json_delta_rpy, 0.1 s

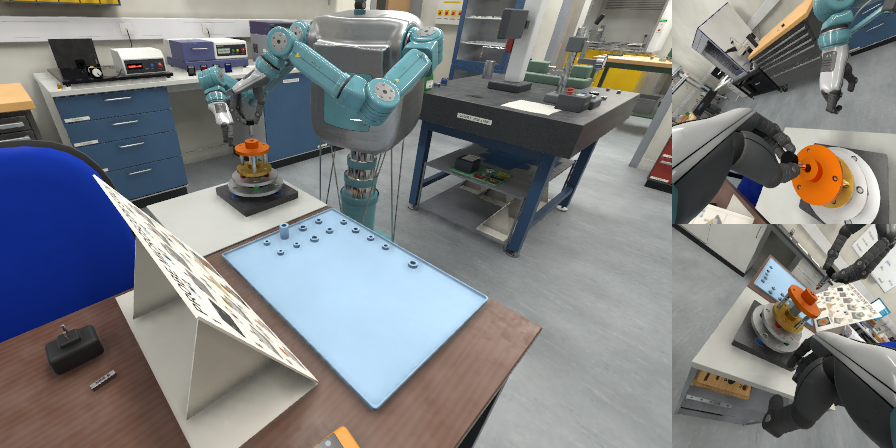R 461 -260 114, 0 1 -100, 53 85 0, 30, tips 16 16 107, 16 78 108, 6 44 74. L 519 -73 247, 1 0 -100, -62 79 0, 15, tips 15 -32 124, 24 -61 126, 6 -63 125. Base. Camera 1172 682 514, -70 -48 -53, -58 81 3

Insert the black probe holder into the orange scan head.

{"left": {"position": {"x": 0.2, "y": 0.2, "z": -0.9}, "rotation": {"roll": 0.2, "pitch": -0.4, "yaw": 0.0}, "grip": 0.00}}
